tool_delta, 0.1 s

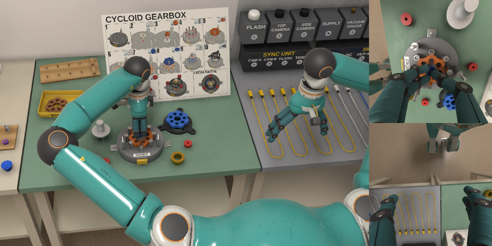R 333 875 817, 0 100 0, -99 0 -13, 126, tips 0 -75 146, 12 74 147, -12 74 147. L -98 1006 933, 0 100 0, -12 0 99, 2, tips 0 10 145, 12 -11 146, -12 -7 147. Base. Camera 1081, 3 72 69, 100 -4 0

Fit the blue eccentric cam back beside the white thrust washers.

L500500502500500500498t500485493i500511495m500511495 B500500500
